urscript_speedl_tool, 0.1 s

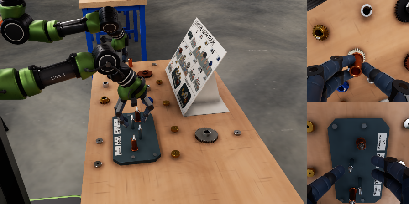R -73 578 809, 0 100 0, -98 0 -21, 40, tips 0 -29 145, 12 28 147, -12 28 146. L -152 572 1200, -2 100 -1, 39 2 92, 6, tips 0 12 145, 12 -13 146, -12 -10 146. Base. Camera 698, -1 53 85, 100 2 0

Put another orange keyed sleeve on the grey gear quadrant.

speedl(in_tool([0.022, 0.006, 0.002, 0.00, 0.00, 0.13]), a=5) # right
rq_move(174) # right
set_thumb([0.000, 0.000, 0.000]) # right
set_index([0.000, 0.000, 0.000]) # right
set_middle([0.000, 0.000, 0.000]) # right
speedl(in_tool([-0.025, -0.039, 0.000, 0.00, 0.01, 0.13]), a=5) # left
rq_move(255) # left
set_thumb([0.000, 0.000, 0.000]) # left
set_index([0.000, 0.000, 0.000]) # left
set_middle([0.000, 0.000, 0.000]) # left
set_base([0.000, 0.000, 0.00])
